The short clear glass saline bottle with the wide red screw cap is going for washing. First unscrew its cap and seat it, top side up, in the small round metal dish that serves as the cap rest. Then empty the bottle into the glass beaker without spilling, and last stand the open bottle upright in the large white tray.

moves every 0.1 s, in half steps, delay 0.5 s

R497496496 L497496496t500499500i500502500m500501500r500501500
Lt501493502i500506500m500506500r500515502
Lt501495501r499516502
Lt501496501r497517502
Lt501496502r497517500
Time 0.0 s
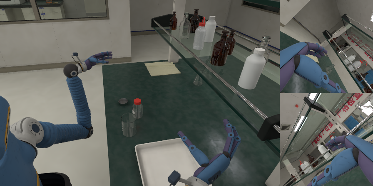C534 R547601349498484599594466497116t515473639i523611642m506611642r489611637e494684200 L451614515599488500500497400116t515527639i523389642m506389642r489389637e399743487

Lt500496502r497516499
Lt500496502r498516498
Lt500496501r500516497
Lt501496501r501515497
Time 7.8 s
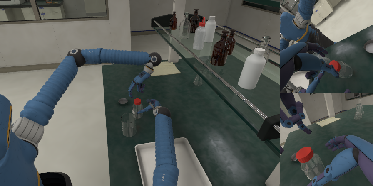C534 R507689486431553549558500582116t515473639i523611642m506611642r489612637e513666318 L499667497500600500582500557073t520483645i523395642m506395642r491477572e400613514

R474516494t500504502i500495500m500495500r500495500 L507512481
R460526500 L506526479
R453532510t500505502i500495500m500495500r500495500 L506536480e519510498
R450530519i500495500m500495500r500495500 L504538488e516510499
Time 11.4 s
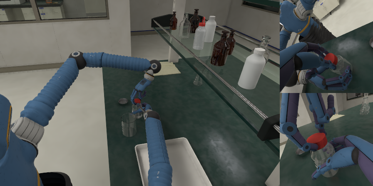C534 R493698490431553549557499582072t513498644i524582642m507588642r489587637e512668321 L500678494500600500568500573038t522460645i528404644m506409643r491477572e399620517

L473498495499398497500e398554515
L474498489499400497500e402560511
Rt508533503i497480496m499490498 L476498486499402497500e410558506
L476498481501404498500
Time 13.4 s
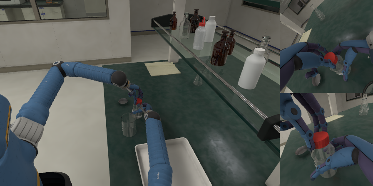C534 R494698489431552550558498582072t517497644i523582642m506586642r489585638e512668320 L492677484501600500457500410037t524458645i527401644m504411642r491477572e371634524

Rt500529502i498477495m500489498 L521498502499406502500e579432459
L521498504499406502500e568424454
Rt499529502m500490498 L515498505500418500500e553444462
L512498506500434500500e538468474
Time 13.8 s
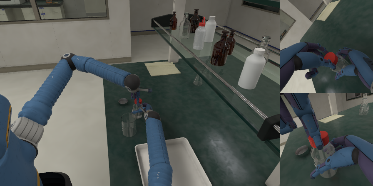C534 R494699490431553549558499582071t518498644i523582642m506587642r489585638e512668321 L495677483501600500516500401038t523460644i527402644m504412642r491477572e391619519

Rt499530503i499478495 L506496505498460499500e522486487
L502492501e510494494
Rt498529504 L498488499e505496496
L499486497e505496496
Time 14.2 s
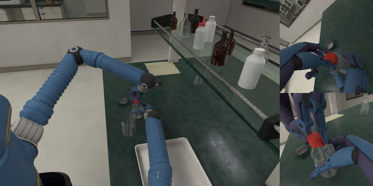C534 R493699490431553549558500582073t517497643i523582642m506587642r489585638e512668321 L499677484500600501572501431038t524460644i527403644m504413642r491477572e404605510

L500486496
hold
Rt498528502
hold
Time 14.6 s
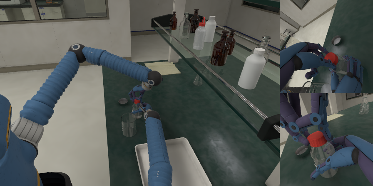C534 R493699490431553549558500582073t517497643i523582642m506587642r489585638e512667321 L500677485500600500583500445037t524460644i527403644m504413642r491477572e406603508

hold
L499492497
L496484498
L494474499500508500500e496486495
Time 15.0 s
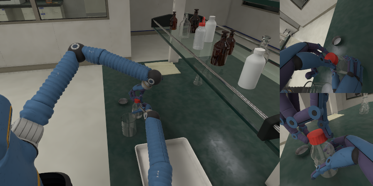C534 R493699490431553549558500582072t516498644i523582642m506587642r489585638e512667321 L501676485500600500583500444037t524461644i527403644m504414642r491477572e406602508

L489466504500518500500e487480495
L478464513500528500500e469488504
L467470526500534500500e452504516
L455478540500538500500
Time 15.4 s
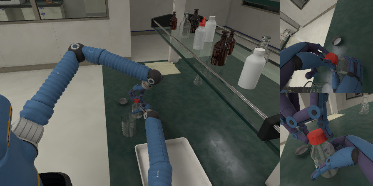C534 R493699490431553549558500582073t515496643i523582642m506587642r489585638e512667321 L500675485500600500583500444037t524461644i527403644m504414642r491477572e406601508

L445488551503540499500
L436502559503540499500
L433514565500538500500
L432530567500538500500
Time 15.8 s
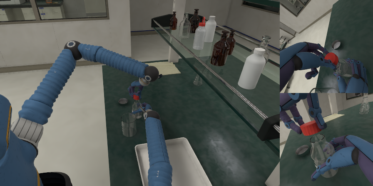C534 R493699490431553549558500582073t515496643i523582642m506587642r489586638e512667321 L496669488500600500572500430037t524461644i527404644m504414642r491477572e398599509

L435544566502540501500e404632543
Rt499529504i498479496m500490499r501494500 L441560560502540501500e409654537
R499496497 L446572553500538500500e416658524
L455582540500536500500e422634512
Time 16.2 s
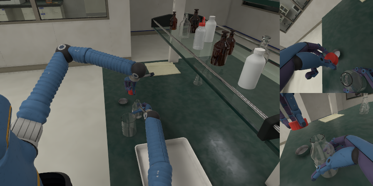C534 R493699490431553549558500582073t515496643i523582642m506587642r489585638e512667321 L484669501500600500549500413037t524461644i527404644m504414642r491477572e379611518

L466584527503534499500
L478568513503526499500
R499496497 L487544504501516498500
L496518500
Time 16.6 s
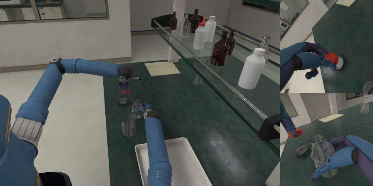C534 R493699490431553549558500582072t515497644i523582642m506587643r489586638e512667321 L472682514500600499522499402037t524461644i527404644m504414642r491477572e360640525

L498504499
hold
hold
hold
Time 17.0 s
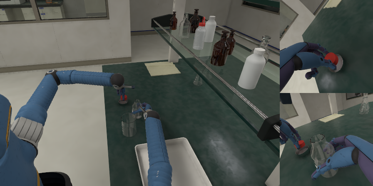C534 R493699490431553549558500582072t514498644i523582643m506587643r489586638e512667321 L467696519500600500503500400037t524461644i527404644m504414642r491477572e349656525

R496496498
hold
hold
Rt501528503i498478496
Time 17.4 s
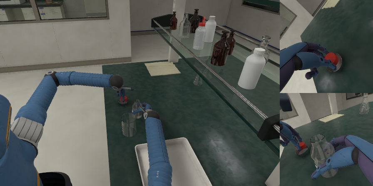C534 R493699490431553549558500582072t514498644i523582643m506587643r489586638e512667321 L467697519500600500502500400037t524461644i527404644m504414642r491477572e348657525

hold
R499496497
hold
hold
